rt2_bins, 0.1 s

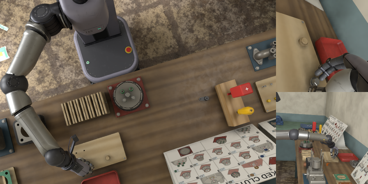R 659 -203 36, 0 0 -100, 87 49 0, 19, tips 13 23 104, 20 55 105, 5 56 105, -8 34 55. Base. Camera 548 61 1122, -11 3 -99, 31 95 0

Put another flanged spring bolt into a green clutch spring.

0 128 128 128 128 128 128 218 128 128 128 128 128 128 128 128 128 128 128 128 128 128 128
